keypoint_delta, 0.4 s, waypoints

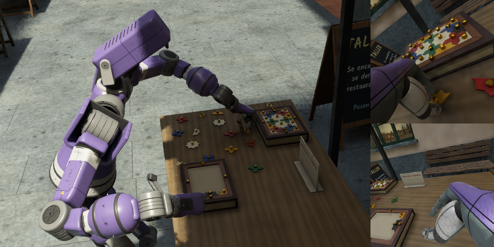R -58 923 1070, -2 70 71, 100 0 2, 15, tips 15 26 124, 15 68 125, 6 44 74, -10 40 66. L 187 1113 1782, 0 100 0, -93 0 -37, 12, tips 15 -27 124, 15 -66 126, 7 -43 75, -10 -40 66. Base. Camera 1135, -4 51 86, 100 9 0

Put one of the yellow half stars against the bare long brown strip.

R500500500504500500495500500t500500500i500500500m500500500r500500500 L500500500508500503492500496t500494500i500506500m500500500r500500499 B500500500
